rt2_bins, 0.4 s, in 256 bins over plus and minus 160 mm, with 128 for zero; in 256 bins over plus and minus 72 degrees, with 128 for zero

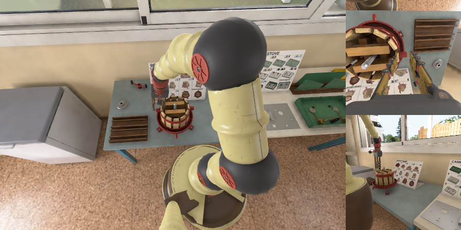R 485 78 982, 6 12 -99, 30 95 13, 38. Base. Camera 36 168 1706, 44 -18 -88, -38 -93 0

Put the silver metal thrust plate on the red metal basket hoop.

0 135 135 169 127 128 131 138 128 128 128
